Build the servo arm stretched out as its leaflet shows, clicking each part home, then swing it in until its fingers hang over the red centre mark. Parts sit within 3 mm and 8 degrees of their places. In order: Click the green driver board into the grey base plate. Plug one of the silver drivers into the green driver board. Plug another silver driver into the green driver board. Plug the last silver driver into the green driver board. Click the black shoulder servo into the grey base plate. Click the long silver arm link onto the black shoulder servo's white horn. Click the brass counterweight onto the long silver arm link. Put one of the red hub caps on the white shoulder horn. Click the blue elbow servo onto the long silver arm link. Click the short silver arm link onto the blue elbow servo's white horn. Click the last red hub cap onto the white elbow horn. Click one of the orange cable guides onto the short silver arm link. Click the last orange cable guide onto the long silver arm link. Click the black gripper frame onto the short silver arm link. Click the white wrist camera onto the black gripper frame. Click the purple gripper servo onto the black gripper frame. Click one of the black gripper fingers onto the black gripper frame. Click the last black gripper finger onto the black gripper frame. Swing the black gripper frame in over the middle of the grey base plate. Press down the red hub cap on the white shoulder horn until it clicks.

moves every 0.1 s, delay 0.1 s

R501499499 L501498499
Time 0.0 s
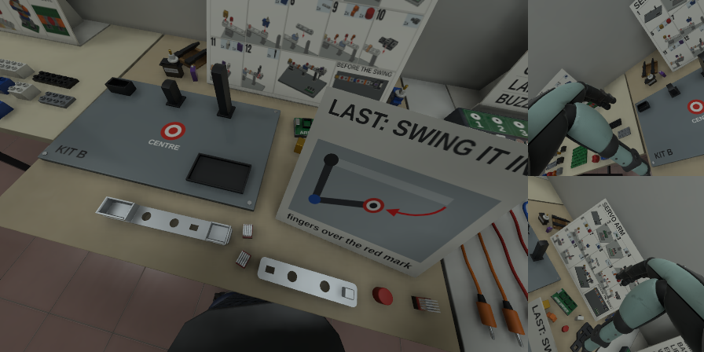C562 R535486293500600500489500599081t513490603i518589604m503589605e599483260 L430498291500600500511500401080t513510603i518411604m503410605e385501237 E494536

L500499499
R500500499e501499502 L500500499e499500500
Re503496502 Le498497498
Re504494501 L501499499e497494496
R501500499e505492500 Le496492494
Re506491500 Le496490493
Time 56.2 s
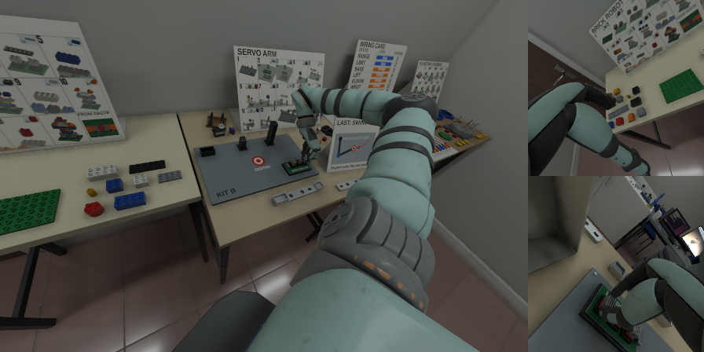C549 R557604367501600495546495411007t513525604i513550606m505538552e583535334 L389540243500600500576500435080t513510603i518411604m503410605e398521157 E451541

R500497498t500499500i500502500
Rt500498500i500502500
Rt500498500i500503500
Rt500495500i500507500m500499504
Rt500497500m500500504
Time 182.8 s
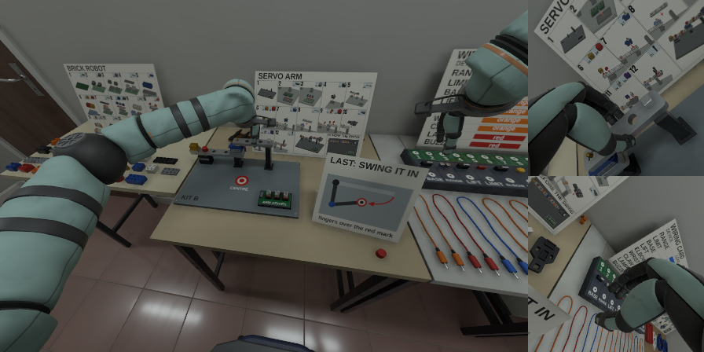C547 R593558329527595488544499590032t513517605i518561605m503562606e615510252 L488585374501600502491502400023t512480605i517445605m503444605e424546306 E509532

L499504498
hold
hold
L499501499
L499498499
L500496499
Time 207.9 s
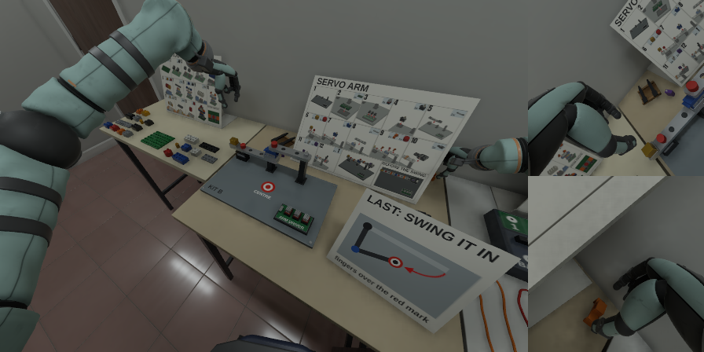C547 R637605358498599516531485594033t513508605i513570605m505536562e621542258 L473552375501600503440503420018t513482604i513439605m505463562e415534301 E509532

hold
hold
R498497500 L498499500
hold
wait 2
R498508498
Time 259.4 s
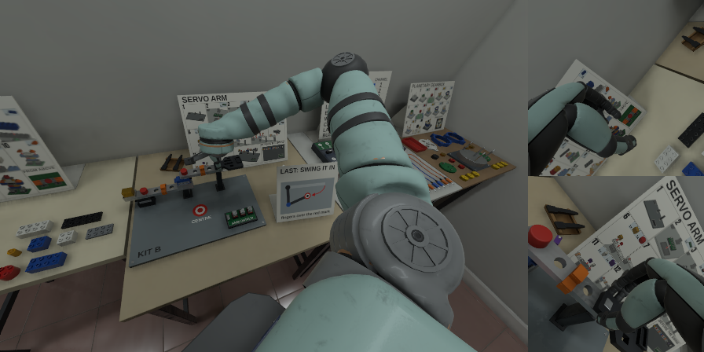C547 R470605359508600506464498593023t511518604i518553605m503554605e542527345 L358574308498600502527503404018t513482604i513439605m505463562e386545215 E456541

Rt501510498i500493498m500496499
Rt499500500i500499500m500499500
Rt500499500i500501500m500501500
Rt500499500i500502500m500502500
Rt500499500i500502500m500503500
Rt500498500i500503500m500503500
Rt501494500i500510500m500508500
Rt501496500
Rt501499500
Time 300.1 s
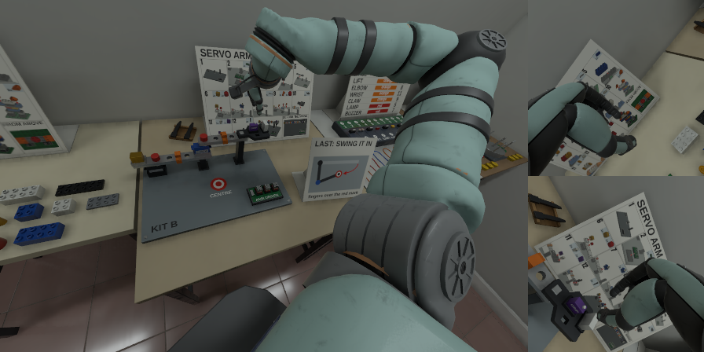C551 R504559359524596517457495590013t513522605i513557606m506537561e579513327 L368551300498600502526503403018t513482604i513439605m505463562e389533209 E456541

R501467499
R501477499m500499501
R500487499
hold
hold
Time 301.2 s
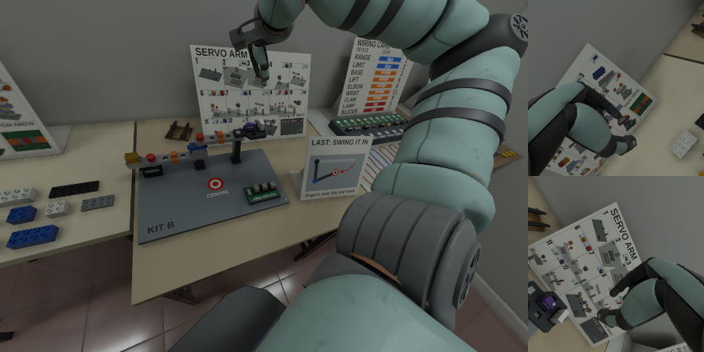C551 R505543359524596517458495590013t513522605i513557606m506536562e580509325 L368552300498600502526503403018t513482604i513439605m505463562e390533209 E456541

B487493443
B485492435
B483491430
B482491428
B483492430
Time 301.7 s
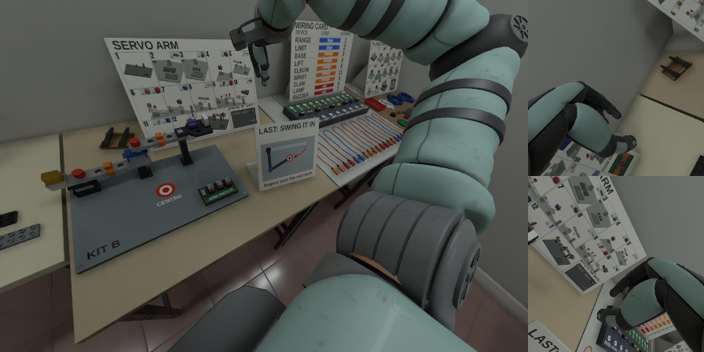C551 R505543359524596517458495590013t513522605i513557606m506536562e579509325 L368551300498600502526503403018t513482604i513439605m505463562e389533208 E456541

B484492434
B486493441
B489494451
B491495463
B494497477
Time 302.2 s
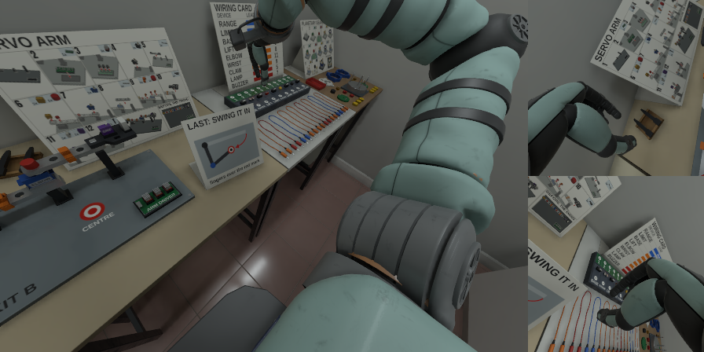C551 R504543360524596517457495590013t513522605i513557606m506536562e578509326 L367551300498600502526503403018t513482604i513439605m505463562e388533209 E456541

B499499489
B505500488
B514499474
B523498458
B528498448
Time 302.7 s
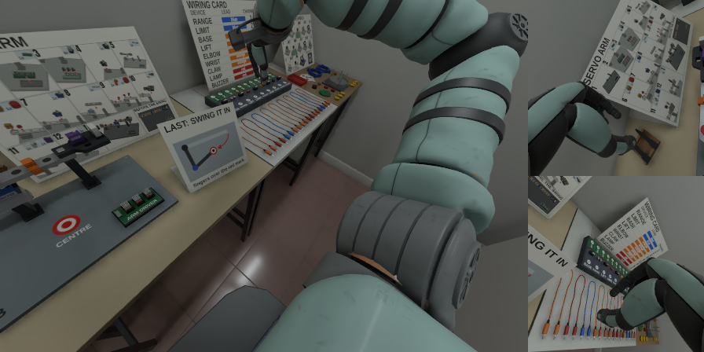C551 R504543360524596517457494590013t513522605i513557606m506536562e578509328 L367551300498600503526503403018t513482604i513439605m505463562e389533211 E456541

B529498445
B525498451
B518498465
B509499483
hold
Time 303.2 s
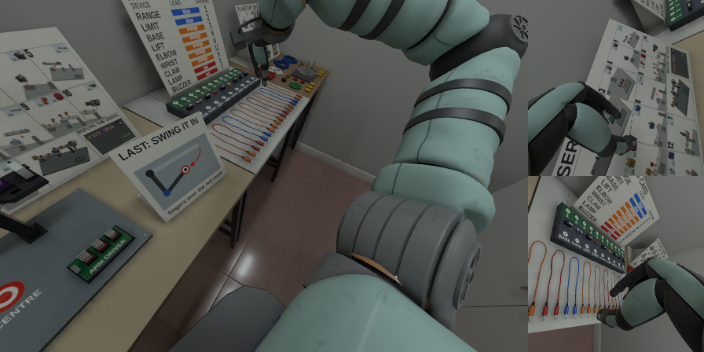C551 R505544359524596516458495590013t513522605i513557606m506536562e580509324 L368551299498600502526502403018t513482604i513439605m505463562e390533207 E456541

hold
hold
hold
hold
hold
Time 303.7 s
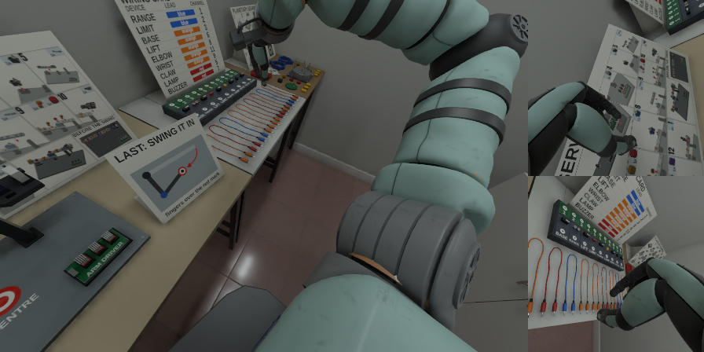C551 R504543360524596517458495590013t513522605i513557606m506536562e579509326 L367551300498600502526503403018t513482604i513439605m505463562e389533209 E456541

hold
hold
hold
E501500
E513500
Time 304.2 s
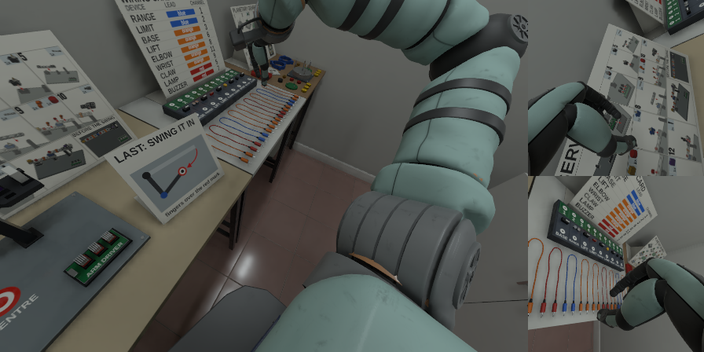C551 R504543359524596517457495590013t513522605i513557606m506536562e579509326 L368551300498600502526503403018t513482604i513439605m505463562e389533209 E456541

E537499
E570497
E601496
E625495
E637494
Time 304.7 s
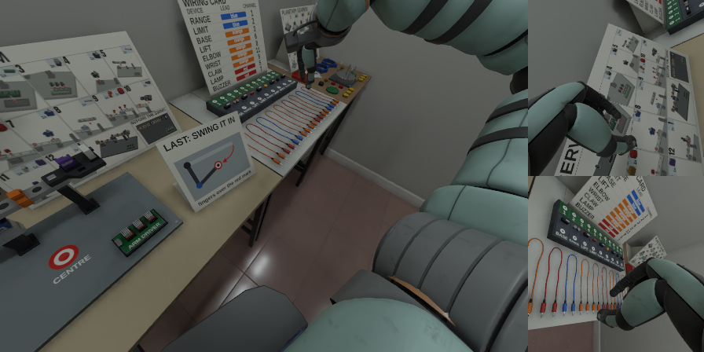C553 R536543354527596510481495598013t513522605i513557606m506536562e600508303 L389551330499600503501503400018t513482604i513439605m505463562e387532237 E471541

E637494
E623495
E597496
E562497
hold
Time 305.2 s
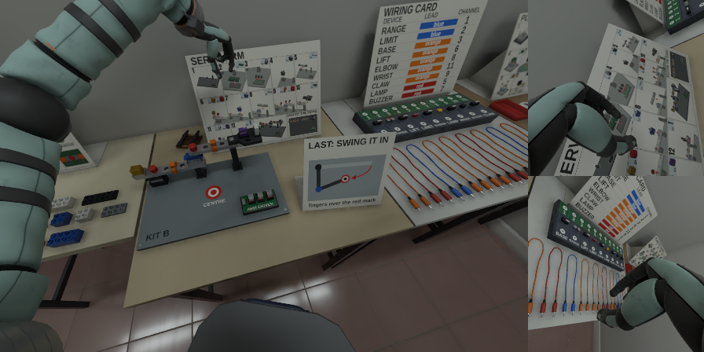C553 R607543304528596491547495588013t513522605i513557606m506536562e624509224 L478551378501600503438503422018t513482604i513439605m505463562e417533306 E511539

hold
hold
hold
hold
hold
L488508495502504501500
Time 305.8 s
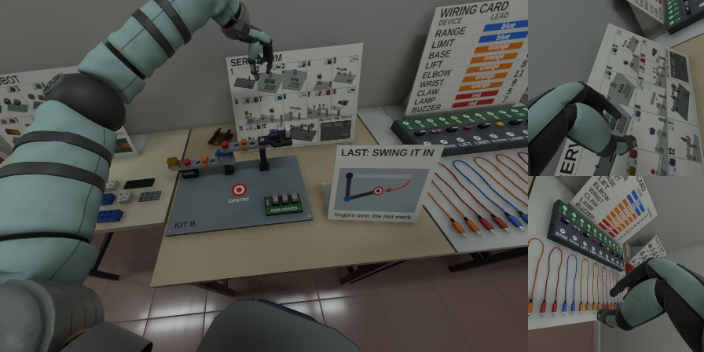C552 R614543292527596488556495583013t513522605i513557606m506536562e623509211 L493551380501600503430503429018t513482604i513439605m505463562e426533315 E517539

L475519491504510503500
L464529490506516504500
L457535492508521505500
L454538495510525506500
L454538498511527506500
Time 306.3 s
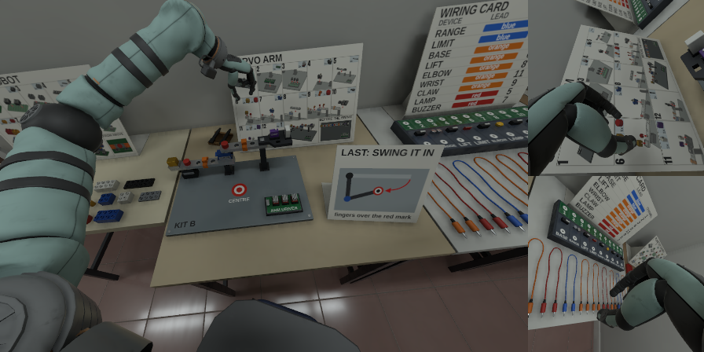C552 R615543292527596488556495583013t513522605i513557606m506536562e623509211 L477565376496599515413504451018t513482604i513439605m505463562e411541310 E517539

L455538501512527504500
L455539503513527502500
L455539506513527501500
L456539509512526501500
L461537511511522500500
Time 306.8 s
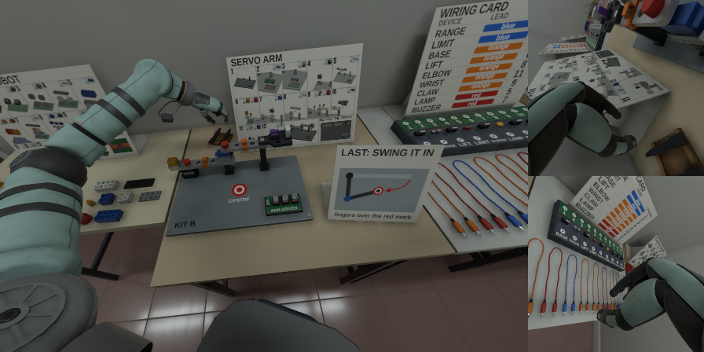C552 R615543292527596488556495583013t513522605i513557606m506536562e623509211 L452587379505592539400505502018t513482604i513439605m505463562e396556300 E517539

L467533511509517499500
L478525508506512500500
L488518504504507500500
L496508501502503500500
hold
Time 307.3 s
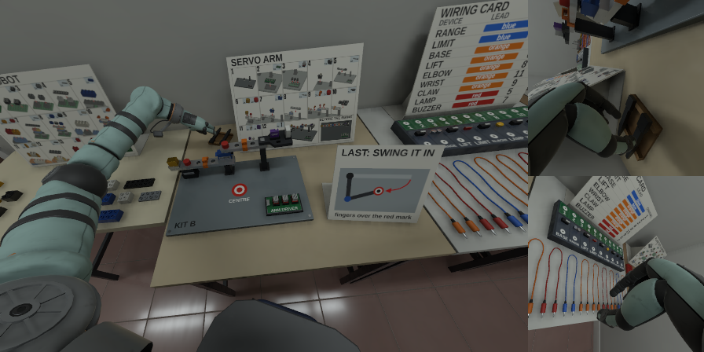C552 R615543292527596488556495583013t513522605i513557606m506536562e623509211 L439603383518586547404505527018t513482604i513439605m505463562e399567300 E517539

hold
L500498499500500501500
hold
L500503499
L500511499
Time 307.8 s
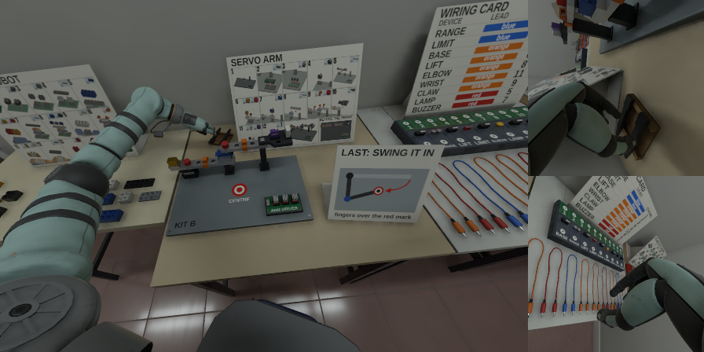C552 R615543292527596488556495583013t513522605i513557606m506536562e623509211 L439603384517586547404504528018t513482604i513439605m505463562e399567300 E517539

L500515499501500501500
L500512499
L500507499
hold
hold
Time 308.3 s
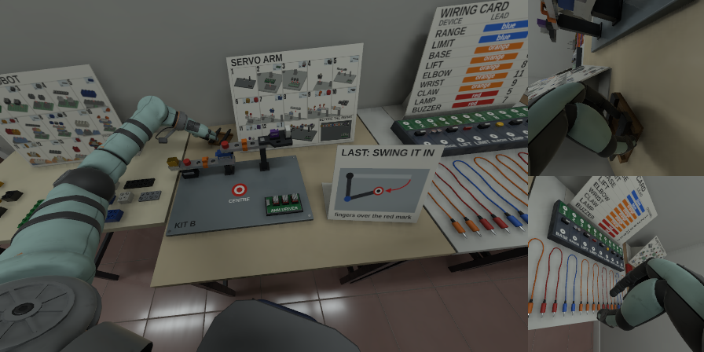C552 R615543292527596488556495583013t513522605i513557606m506536562e623509211 L439610384517586548404503528018t513482604i513439605m505463562e401570300 E517539

Lt500498500i500502500
Lt500496500i500504500
Li500504500
Lt500496500i500505500
Lt499497500i500505500
Lt499497500i500505500
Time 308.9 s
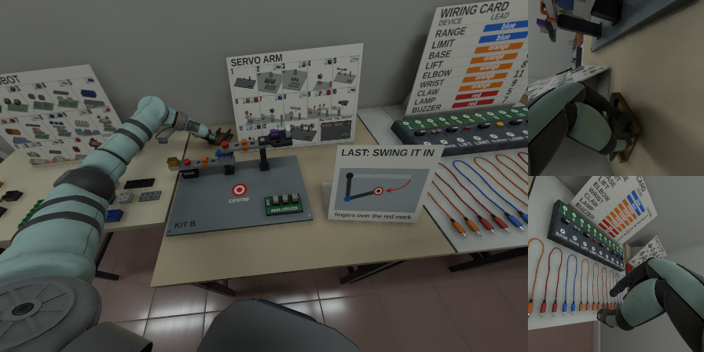C552 R615543292527596488556495583013t513522605i513557606m506536562e623509211 L439610384517586548404503528011t513477604i513444605m505463562e401570300 E517539

Lt499497500i500505500
Lt500497500i500505500
Lt500499500i500503499
Lt501494499i501506498m500500499
Lt502490497i502509496m500500497
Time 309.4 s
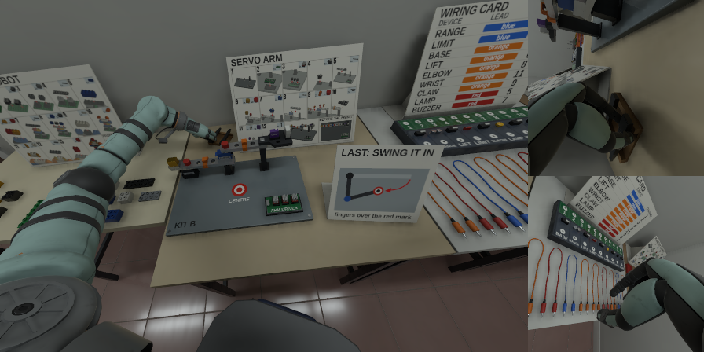C552 R615543292527596488556495583013t513522605i513557606m506536562e623509211 L439609384517586548404503528007t512476605i513448606m505463562e401570300 E517539

hold
Lt501488497i501510497m500500497
Li501510497m500500497
hold
L501496499t501490497i502511497m500500497
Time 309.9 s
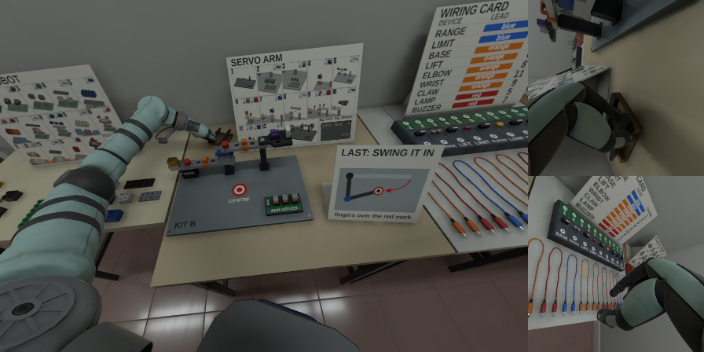C552 R615543292527596488556495583013t513522605i513557606m506536562e623509211 L439609384517586548404503528006t513474604i513449605m506463557e401570300 E517539

L501493499
L500490499
L500488498m500500498
L500489498
L500491499
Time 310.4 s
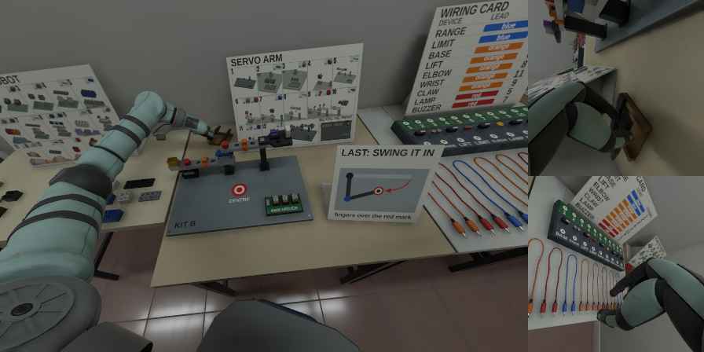C552 R615543292527596488556495583013t513522605i513557606m506536562e623509211 L439606384517586548404503528006t513475604i513449605m506463554e400569300 E517539

L500493499m500499499
hold
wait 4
L501498498
hold
hold
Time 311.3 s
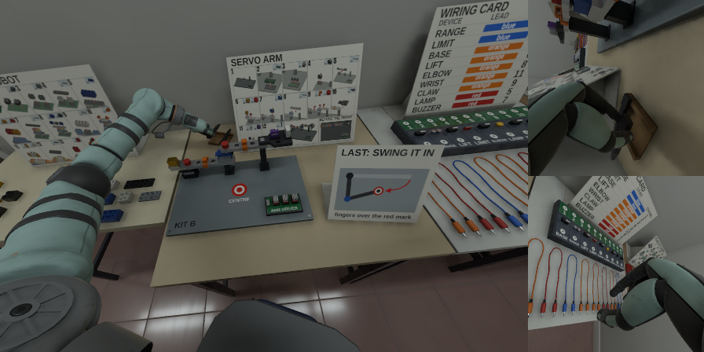C552 R615543292527596488556495583013t513522605i513557606m506536562e623509211 L439604384517586548404503528006t513475604i513449605m506462553e400568300 E517539

hold
L504488489498495500500e489492494
L509476477496490501500
L513466467494486502500
L517461461491481501500
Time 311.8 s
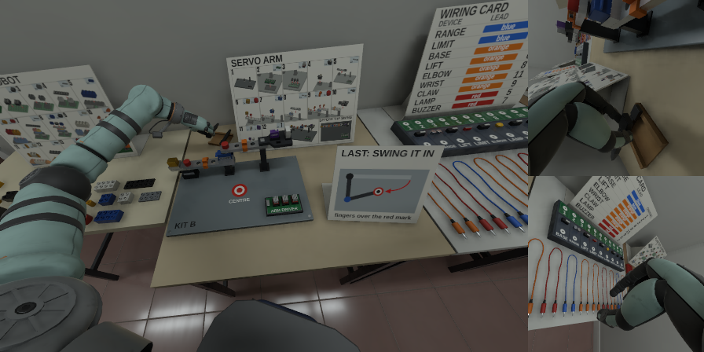C552 R615543292527596488556495583013t513522605i513557606m506536562e623509211 L442598377510588546402503517006t513475604i513449605m506462553e394564296 E517539

L519459459490477500500
L519458459489475499500
L518458459488474498500
L518458459487473497500
L517458460487473496500
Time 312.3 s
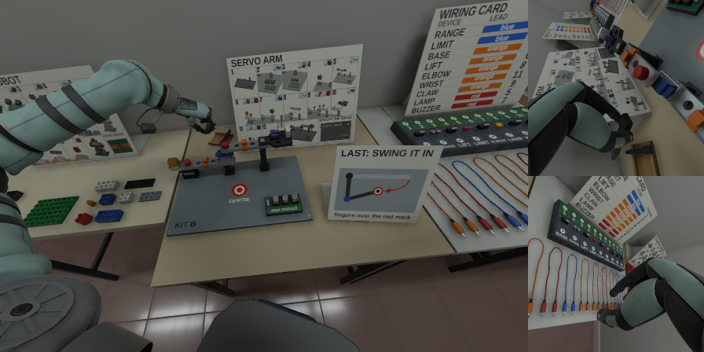C552 R615543293527596488556495583013t513522605i513557606m506536562e623509211 L452576355493596528404502471006t513475604i513449605m506462553e382543286 E517539

L517458460488473495500
L516458460490474494500
L516458460491476494500
L514461463492479494500
L512466467494483495500
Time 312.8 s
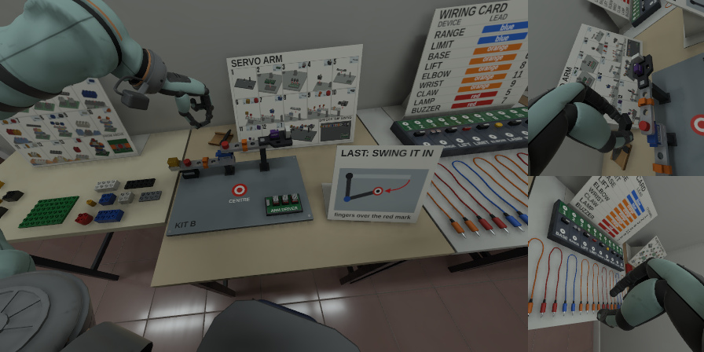C552 R615543293527596488556495583013t513522605i513557606m506536562e623509211 L461554333495600506430501429006t513475604i513449605m506462553e382529283 E517539

L509474475496489496500
L507482483498494497500
L503490491499497499500
L500496497499499500500
hold
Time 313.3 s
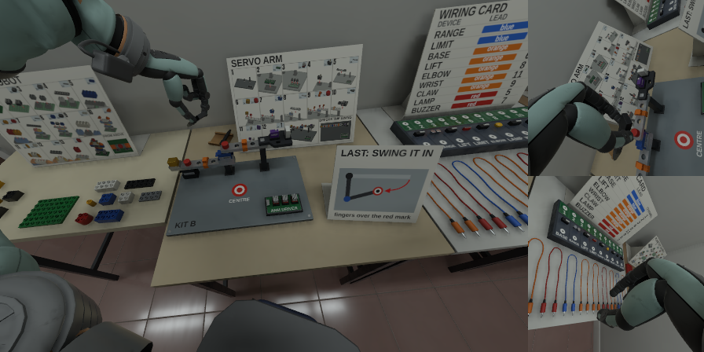C552 R615543293527596488556495583013t513522605i513557606m506536562e623509212 L465544324500600501442500419006t513475604i513449605m506462553e384525284 E517539

hold
B500498501
B500492503
L501498498 B501484507
B501476511
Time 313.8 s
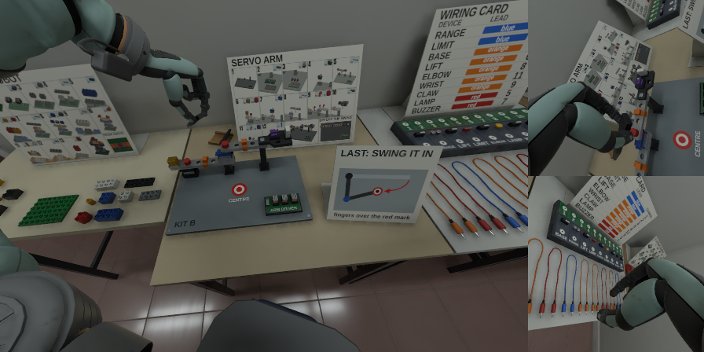C552 R615543293527595488556495583013t513522605i513557606m506536562e624509211 L466545324500600500442500419006t513475604i513449605m506462553e385525284 E517539

B501468514
B501461517
L502498498 B502455520
B502448522
B503443525
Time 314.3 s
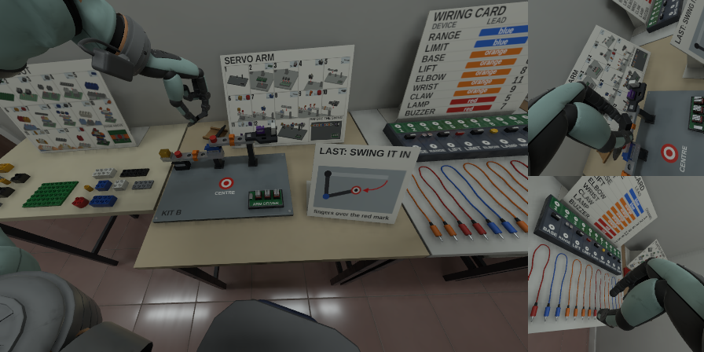C552 R615543293527596488556495583013t513522605i513557606m506536562e621509211 L466545324500600500442500419006t513475604i513449605m506462553e383525286 E517539

B503439527
B503435528
B503433529
B503432530
B504431530
